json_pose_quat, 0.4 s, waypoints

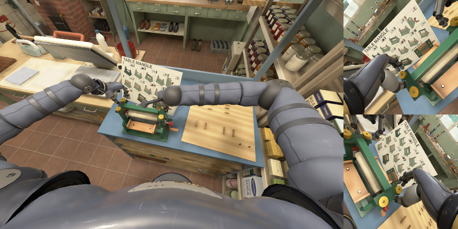R 483 67 225, -1 -1 -100, 93 37 -1, 36, tips 15 21 124, 24 72 125, 6 72 126, -10 40 61, -21 40 55. L 517 294 224, -1 0 -100, -92 39 1, 36, tips 15 -22 124, 24 -72 126, 7 -73 125, -10 -40 61, -22 -41 55. Base. Camera 119 4 746, 52 3 -85, 6 -100 0
{"right": {"position": [0.483, 0.067, 0.225], "rotation": [0.000, -0.562, -0.827, 0.005], "gripper": 0.036, "thumb": [0.015, 0.021, 0.124], "index": [0.024, 0.072, 0.125], "middle": [0.006, 0.072, 0.126], "ring": [-0.010, 0.040, 0.061], "little": [-0.021, 0.040, 0.055]}, "left": {"position": [0.517, 0.294, 0.224], "rotation": [0.006, 0.550, -0.835, -0.002], "gripper": 0.036, "thumb": [0.015, -0.022, 0.124], "index": [0.024, -0.072, 0.126], "middle": [0.007, -0.073, 0.125], "ring": [-0.010, -0.040, 0.061], "little": [-0.022, -0.041, 0.055]}, "base": [0.000, 0.000, 0.000]}

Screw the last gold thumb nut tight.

{"right": {"position": [0.482, 0.066, 0.224], "rotation": [0.002, -0.266, -0.964, 0.002], "thumb": [0.015, 0.022, 0.124], "ring": [-0.010, 0.040, 0.066], "little": [-0.021, 0.039, 0.060]}, "left": {"position": [0.517, 0.294, 0.223], "rotation": [0.005, 0.789, -0.614, -0.002], "middle": [0.007, -0.072, 0.125], "ring": [-0.010, -0.041, 0.065], "little": [-0.022, -0.040, 0.059]}, "base": [0.000, 0.000, -0.001]}
